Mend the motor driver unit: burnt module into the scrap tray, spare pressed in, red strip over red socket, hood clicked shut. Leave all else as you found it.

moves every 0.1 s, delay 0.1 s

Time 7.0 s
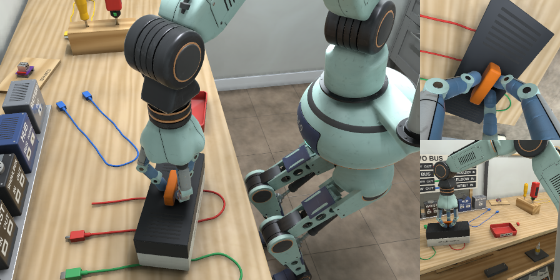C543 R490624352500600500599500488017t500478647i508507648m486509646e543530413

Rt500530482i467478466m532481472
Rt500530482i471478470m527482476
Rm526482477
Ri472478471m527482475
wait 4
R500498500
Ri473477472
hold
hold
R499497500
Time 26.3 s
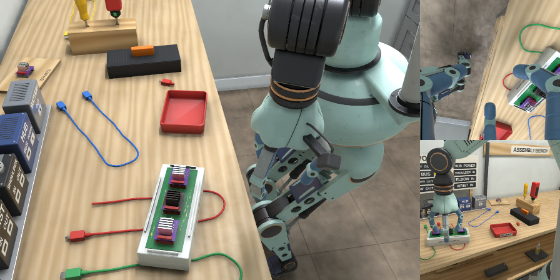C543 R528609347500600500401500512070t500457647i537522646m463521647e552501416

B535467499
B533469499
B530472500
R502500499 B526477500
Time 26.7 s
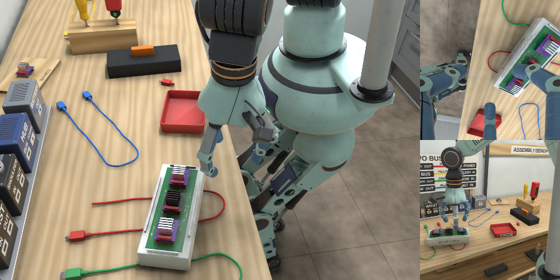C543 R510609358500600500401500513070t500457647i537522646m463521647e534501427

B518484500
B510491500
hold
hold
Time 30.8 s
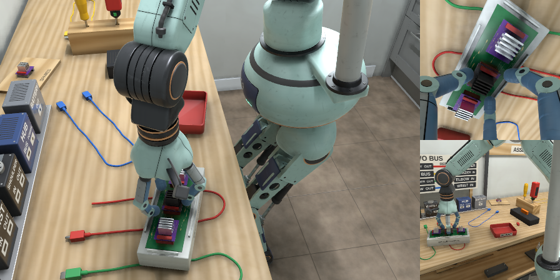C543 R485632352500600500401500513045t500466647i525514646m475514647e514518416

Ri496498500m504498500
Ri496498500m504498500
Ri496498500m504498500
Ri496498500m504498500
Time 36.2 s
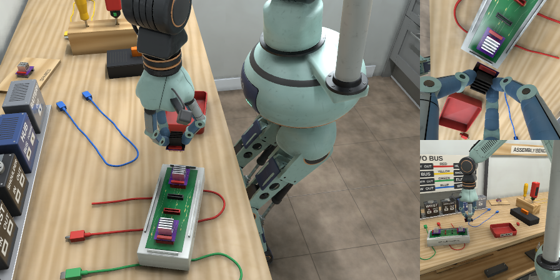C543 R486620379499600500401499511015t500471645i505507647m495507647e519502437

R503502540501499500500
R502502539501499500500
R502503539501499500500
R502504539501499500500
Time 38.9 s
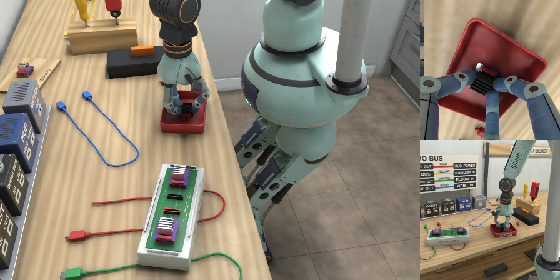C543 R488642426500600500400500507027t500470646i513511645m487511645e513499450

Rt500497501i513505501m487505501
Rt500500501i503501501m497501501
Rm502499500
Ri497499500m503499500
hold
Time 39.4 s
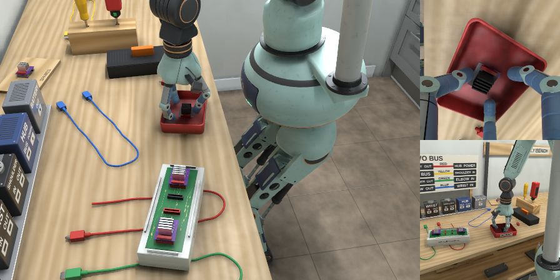C543 R488642426500600500400500507053t500467647i530517647m470517647e513499450

hold
R500490500
R500480500
R501476501
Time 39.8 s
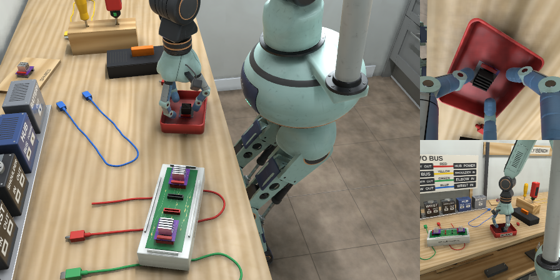C543 R488639426500600500400500507050t500467647i529517646m471517646e514499451

R501478501
R501487500
R500495499
hold
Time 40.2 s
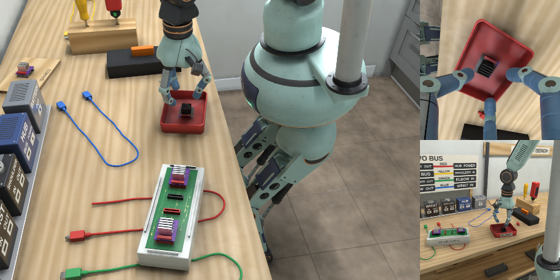C543 R488631426500600500400500507050t500467647i529517646m471517646e522494457

hold
R498489501500499500500t500494499i505503500m495503500
R494478503500498500500t500491499i508504500m492504500
R486473507500497500500t500492500m493504500
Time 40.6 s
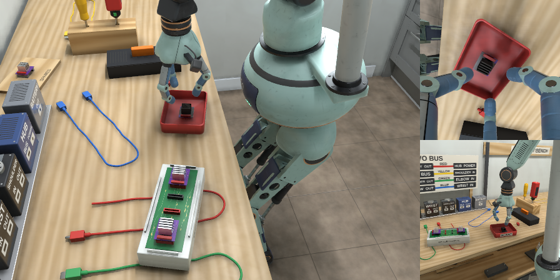C543 R487628426500600500400500506055t500464647i531518646m469518646e523494458

R476475510500496500500
R465483515500494500500
R459491519501494500500
R456497520501494500500
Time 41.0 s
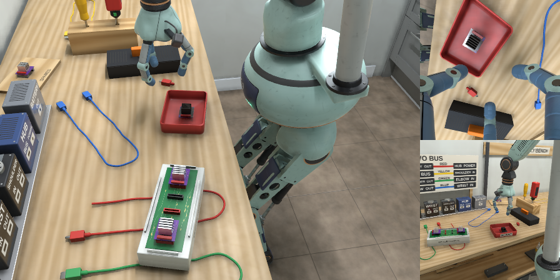C543 R476619432500600499400500498068t500458647i536521646m464521646e527492463

R455499520500494500500
R456500521500494501500
R458500521501494501500
R457499520501493501500
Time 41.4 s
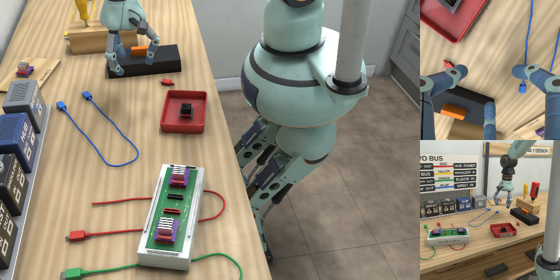C543 R456618441500600499401500489068t500458647i536521646m464521646e517495462

R456499520501493501500
R456500520501494501500
R456500521500494500500
R456500522500494500500
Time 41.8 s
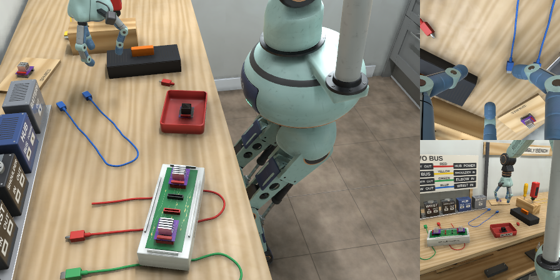C543 R437618449500600500402500479068t500458647i536521646m464521646e506501463

R456500522500494501500
R456500521501494501500
R455501520501493501500
R454503516500493501500
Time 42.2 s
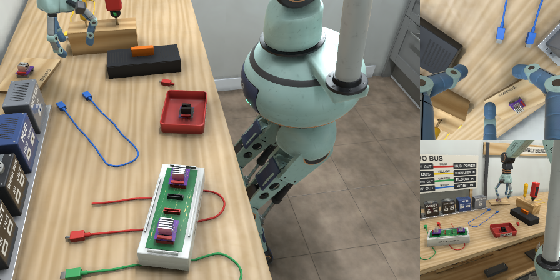C543 R418617459501600500405501470068t500458647i536521646m464521646e493509465

R455506513500494501500
R454510510500494501500
R453512507500493501500
R456513505500494501500
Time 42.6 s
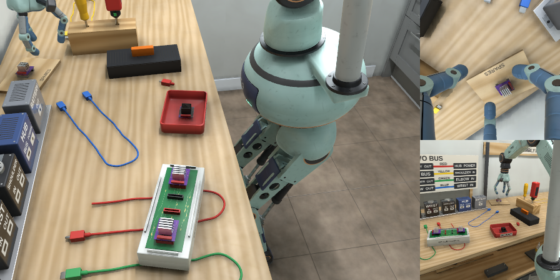C543 R398620464501600500408501461068t500458647i536521646m464521646e480522468

R462512503500495501500
R469510502500496501500
R477508501500497501500
R487505500
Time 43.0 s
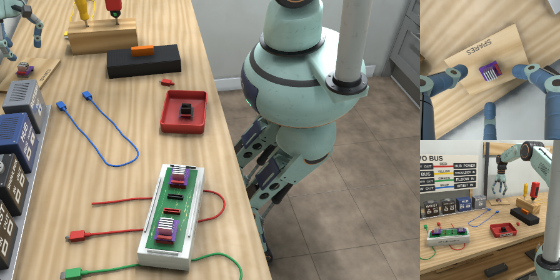C543 R383625466501600500411501454068t500458647i536521646m464521646e468541468

R496502500
hold
hold
R499502500500503500500t500504500i497498500m503498500
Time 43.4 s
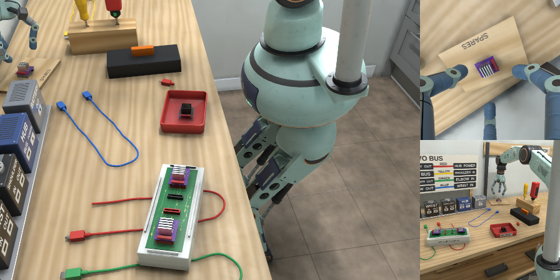C543 R381626466500600500411500453068t500458647i536521646m464521646e465546469

R499504501500507500500t500509498i490495498m510494498
R499505501500511500500t500503500i497499500m503498500
R499505502500514500500t500510498i488494497m512493497
R498506502500515500500t500498501i502501501m497502501
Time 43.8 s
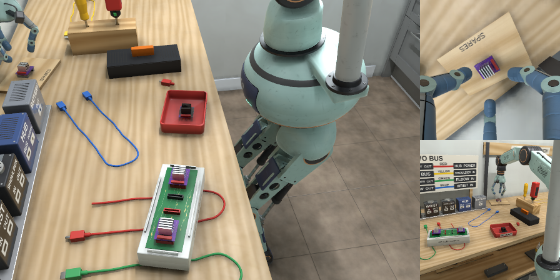C543 R380628466500600500406500465055t500464646i531518646m470517646e465546469

R498506501500515500500
R498507501500516500500i506503502
R497508502500516500500
R497508502500516500500
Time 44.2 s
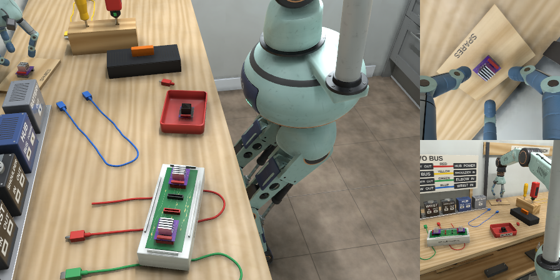C543 R379631467500600500401500488058t500463647i532518647m468519646e464549469

R498508501500515500500
R499511501500512500500
R499513501500509500500
R498512501500505501500
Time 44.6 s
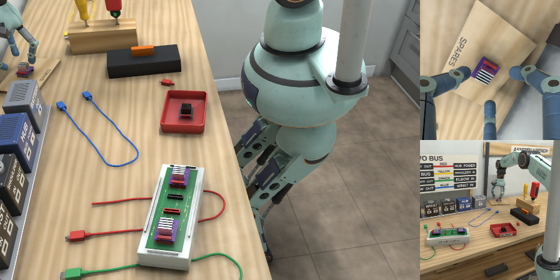C543 R378635467500600500400500509059t500463647i533519647m467519646e463552469

R499511501
R500509500
R500507500
hold
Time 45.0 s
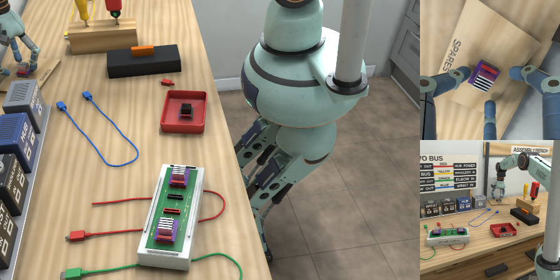C543 R378639468500600500401500511059t500463647i533519647m467519646e462554470

R500501500
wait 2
R499500500t500505500i495497500m504498500
R499501499
R499501499t500505500m504498500
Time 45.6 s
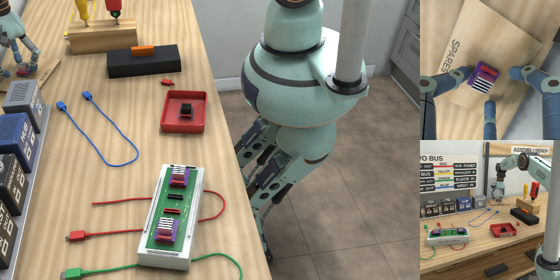C543 R378640468499600500401500511058t500463647i532518647m468519646e462555470

Rt500506500i495497500m504498500
Rt500501500i495497500m504497500
Rt500499500i495497500m504497500
Ri495497500m504497500
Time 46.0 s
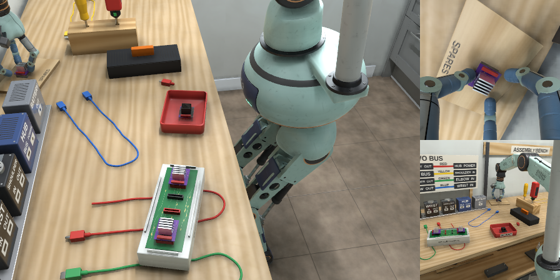C543 R378640467500600500401500511045t500469647i526515647m473516646e462555469

Ri495497500m504498500
Ri495497500m504498500
Ri495497500m504498500
Ri495497500m504498500
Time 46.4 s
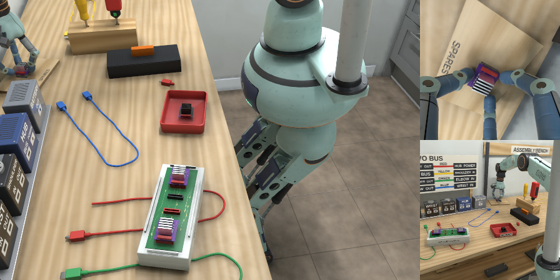C543 R378640467499600500401500511039t500467647i520512647m477513646e462555469

Ri495497499m504498500
Ri494496499m504498500
Rm504498500
Ri495497500m504498500
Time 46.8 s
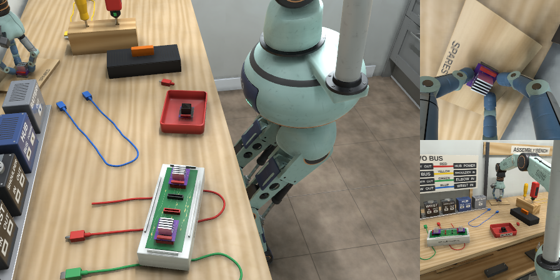C543 R378640467499600499401499511033t500467647i516510647m482511647e462555469

Ri495496500m504497500
Ri495496499m504497500
Ri494496499m504497500
Ri494496499m505497500
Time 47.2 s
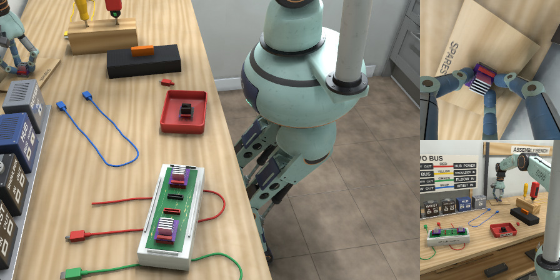C543 R378640467499600499401499511027t500467647i512508648m486508647e462555469

Ri494496499m505497500
Ri494495499m506497500
Rm506497499
Rt500508499i508503499m493504499
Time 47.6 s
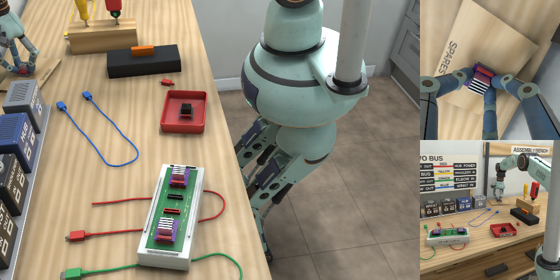C543 R377640467499600499401499511021t500466647i508506648m490506648e462555469

Rt500499499i529515496m472515497
Ri533517495m468517496
Rt500495499i524513497m478512498
Rt500496500i506503500m495503500
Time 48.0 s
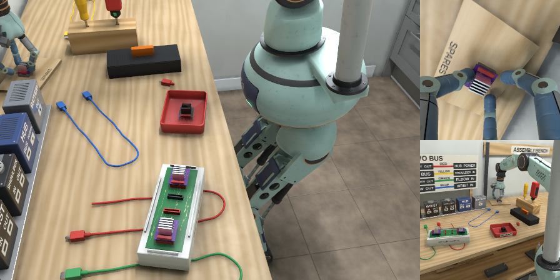C543 R378640467500600500401500511048t500467646i527516645m472516646e462555469

Ri497498502m503498502
Rt500499501i495497503m505497502
hold
Rt500501500
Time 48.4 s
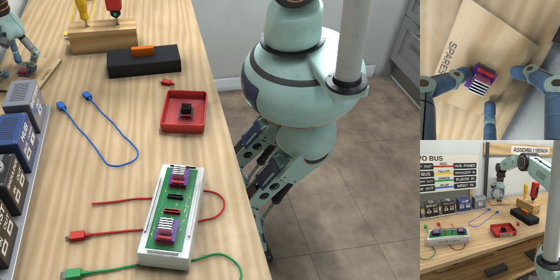C543 R378640467500600500401500511059t500463646i533519646m467519646e462555469

Rt500501500
Ri499500500
R500499500
hold
R500498501
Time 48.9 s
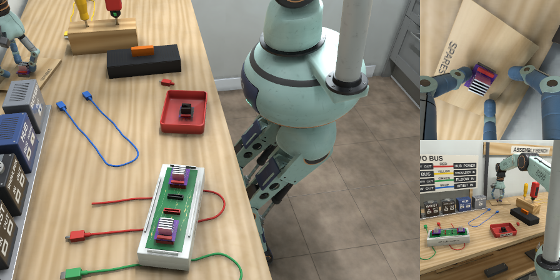C543 R378640467500600500401500511056t500464647i532518647m469518647e462555469

R501498501
hold
hold
hold
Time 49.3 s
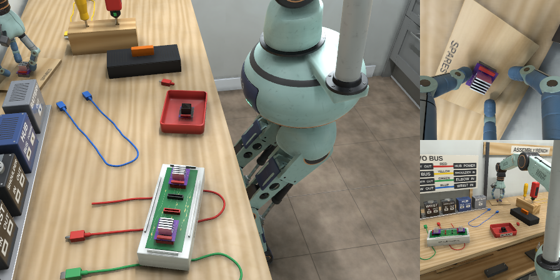C543 R378639468499600500401500511056t500464647i532518647m469518647e462554470

R500500501
R501500502
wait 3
Rt500505500i495497500m505498500
hold
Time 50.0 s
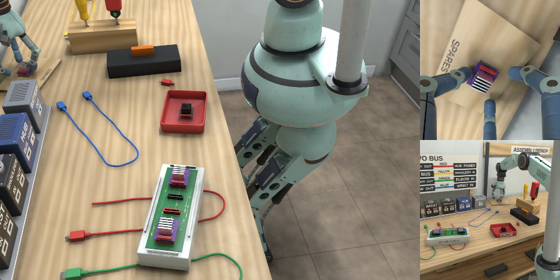C543 R378639468499600500401500511056t500464647i532518647m469518647e462554470

Rt500505500i495497500m505498500
Rt500505500i495497500m504497500
Rt500505500i495497500m504497500
Rt500502500i495497500m504497500
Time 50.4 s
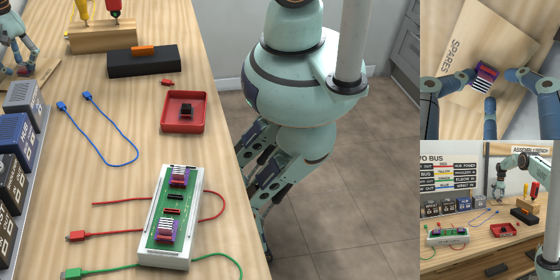C543 R378639468500600500401500511044t500470647i526515647m474515647e462554470

Rt500499500i495497500m505497500
Ri495497500m505497500
Ri495497500m505497500
Ri495497500m505497500
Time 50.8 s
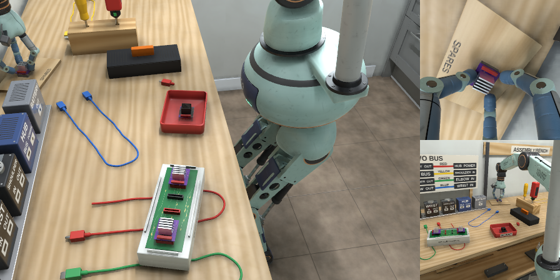C543 R378639468500600500401500511035t500471647i520511647m479512647e462554470

Ri497498500m502499500
Rt500512496i486492492m512493493
Rt500519492i478487485m520488487
Rt500516494i481489488m517490490
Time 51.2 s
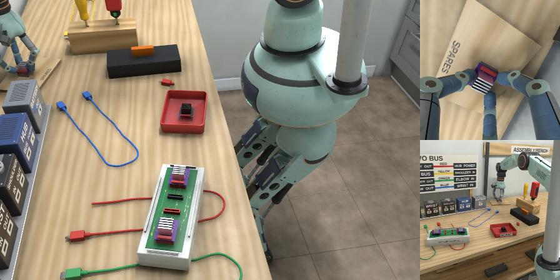C543 R378639468499600500401500511026t500472646i516509647m485509646e462554470

Rt500517493i483488488m512491492
Rt500520491i481485485m510489492
hold
Ri482484485m509488493
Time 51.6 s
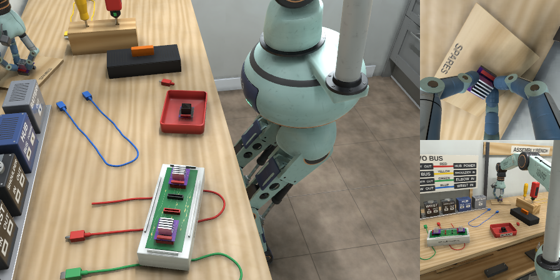C543 R378639468500600500401500511016t500475645i510509644m494507641e462554470

Rm508488493
Rt500510496i490491494m504494497
Rt500501500i500501500m500500499
Rt500498500i502501500m498501500
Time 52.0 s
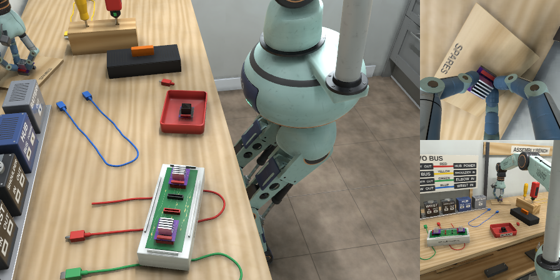C543 R378639468499600500401500511016t500475645i511509645m494507642e462554470

Rt500496500i504502500m496502500
Rt500489500i515508501m484507502
R500500500t500482501i520510502m475511504
Rt500489501i517508502m479509504
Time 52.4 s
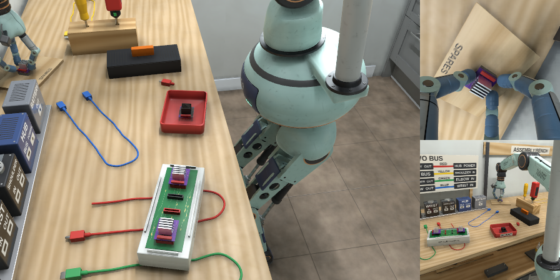C543 R378639468500600500401500511034t500467646i519513645m485512643e462554470

Rt500498501i511504501
Rt500503500m494502501
Rt500502500i503501500
hold
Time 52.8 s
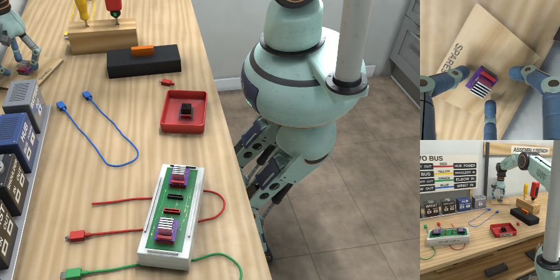C543 R378639468499600500401500511061t500461647i533519647m467519646e462554470

hold
R499500503500504500500
R498500505500507500500
R498500506500508500500
R499500506500508500500
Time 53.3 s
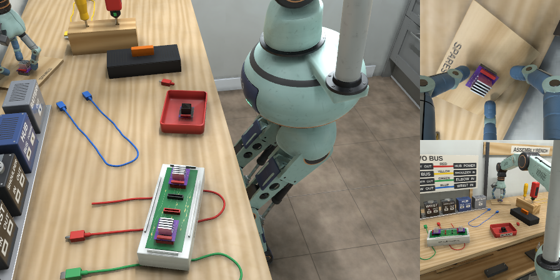C543 R378639469500600500401500516062t500461647i534519647m467519646e462555470

hold
hold
hold
Rt500505500i496497500m504498500
R499500500
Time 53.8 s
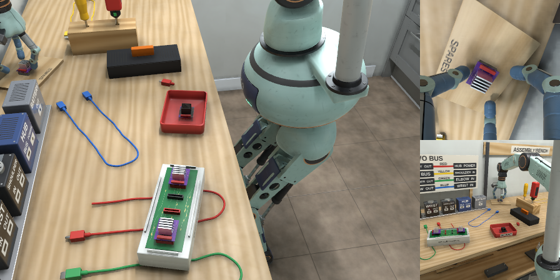C543 R378639471500600500403500523062t500461647i534519647m467519646e462555471

Rt500505500i496498500
Rt500505500i496498500m503498500
Rt500505500i496498500m503498500
Rt500505500i496498500m503498500
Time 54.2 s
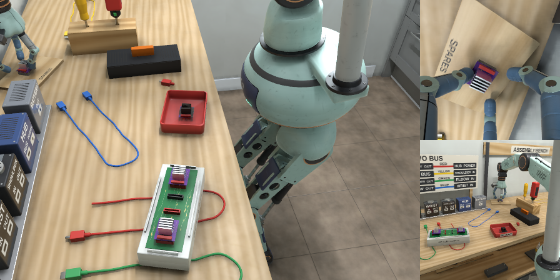C543 R377639471500600500403500523051t500467647i529517647m471517646e462555471

Rt500499500i496498500m503498500
Rt500498500i496498500m503498500
Rt500498500i496498500m503498501
Ri496498500m503498501
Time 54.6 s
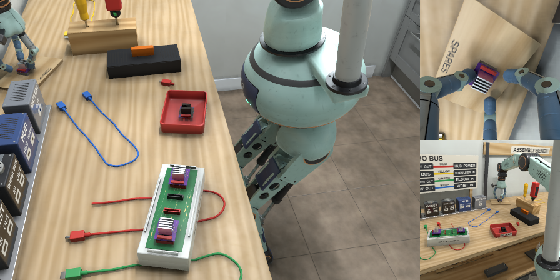C543 R377639471500600500403500523044t500469647i525514647m474515646e462555471

Ri496497500m504498500
Ri496497500m505497500
Ri496497500m505497500
Ri496498500m505497500
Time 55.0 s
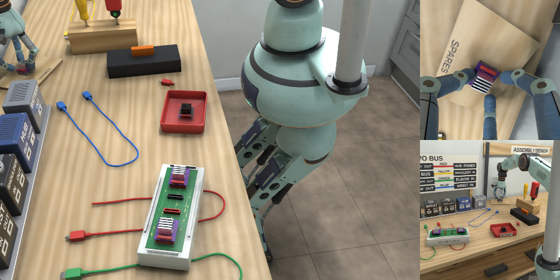C543 R377639471500600500403500523037t500468647i520511647m478513647e462555471

Ri495498500m505497500
Ri495498500m505497500
Ri495497500m505497500
Ri495497500m505497500
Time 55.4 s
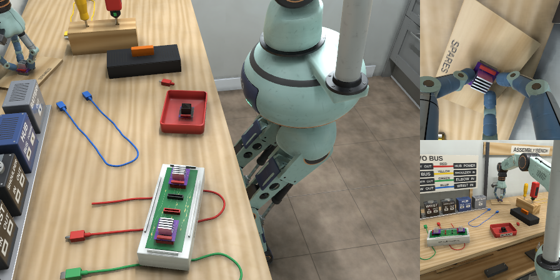C543 R377639471500600500403500523029t500468647i515509647m484509647e462555471

Ri498498500m505497500
Ri500500499m506497500
Rm506496499
Rm506495499
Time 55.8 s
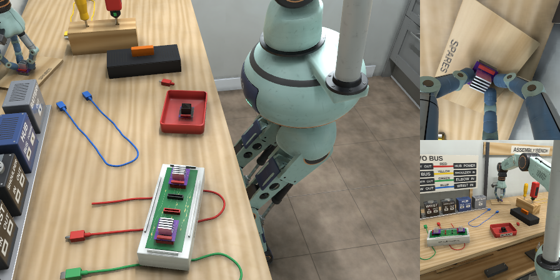C543 R377639471499600500403500523024t500468647i512508647m489507648e462555471

Rt500501500i500499500m503497498
Rt500505499i495497498m506495496
Rt500509497i491495496m509493493
hold
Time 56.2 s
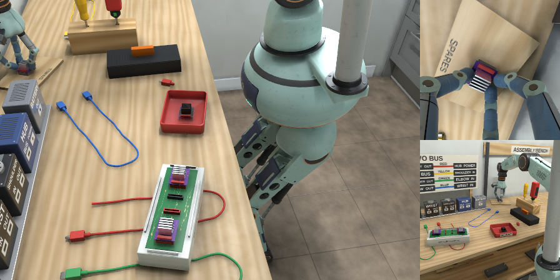C543 R377639471499600500403500523021t500467647i512507646m492506647e462555471

Rm508492495
hold
hold
Rm506495496
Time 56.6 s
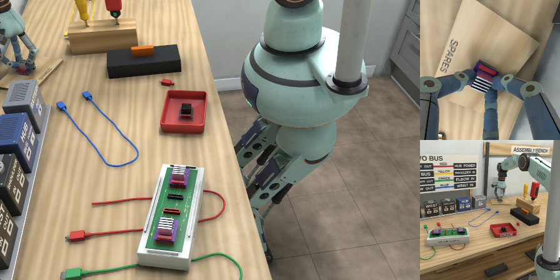C543 R377639471500600500403500523014t500470646i508505644m495505646e462555471

hold
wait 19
R500498500
R500497501
R500495501
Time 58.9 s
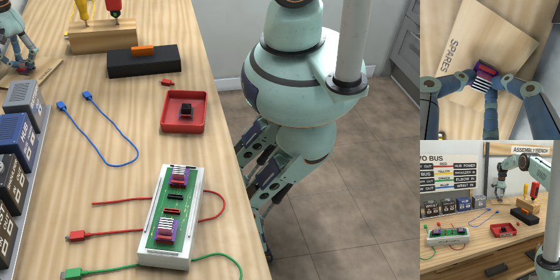C543 R377639471499600500403500523014t500470646i508505644m495505646e462555471

R500494500
R500493500
R501493500
R501493500
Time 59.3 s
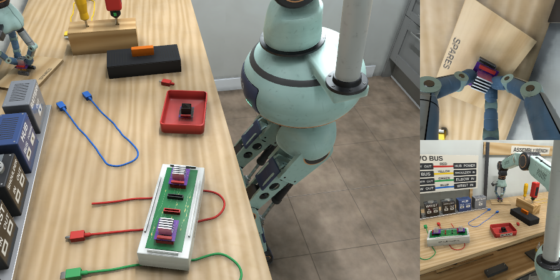C543 R377636471499600500403500523014t500470646i508505644m496505646e462554471

R500493500
R499493500
R500494500
R500496500
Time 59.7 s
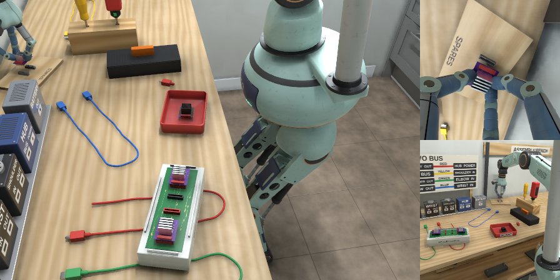C543 R377633471499600500403499523014t500470646i508505644m496505646e463553471

R500497500
hold
Rt500505499m506494495
hold
